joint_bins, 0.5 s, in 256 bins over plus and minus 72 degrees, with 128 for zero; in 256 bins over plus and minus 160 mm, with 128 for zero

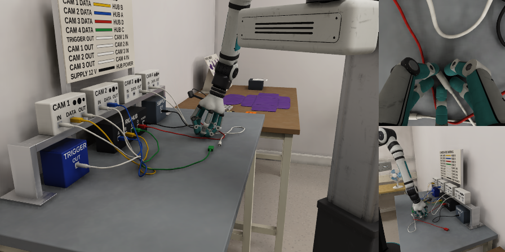R joints 5 71 91 56 26 47, 593 46 20, 8 35 -93, -23 -90 -36, 26, tips 0 -21 146, 19 -6 146, 12 17 146, -13 17 146, -20 -7 146. Torso joints 930. Base. Camera -434 651 401, 84 -45 -29, -47 -88 0

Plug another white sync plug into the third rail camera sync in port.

142 137 122 154 156 93 41 128 128 128 128 128 128 128 128 128 128 128 128 128 128 128 128 128 128 128
